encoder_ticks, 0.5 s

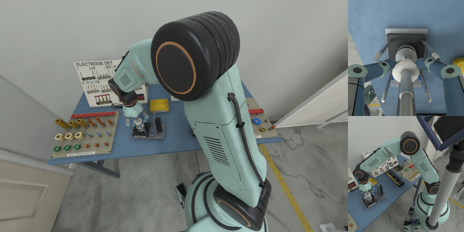R joints -26 24 100 -3 49 84, 443 219 981, 1 2 -100, 56 -83 -1, 38, tips 0 -27 146, 23 13 147, -23 14 146. Torso joints 280. Base. Head -24 54. Camera 39 180 1520, 53 -24 -81, -41 -91 0
1756,2320,3182,2010,2602,3001,38,0,-27,146,23,13,147,-23,14,146,280,0,0,2048,1775,2666

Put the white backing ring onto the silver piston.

1756,2320,3182,2010,2603,3001,63,0,-39,146,36,21,146,-34,19,147,280,0,0,2048,1775,2666
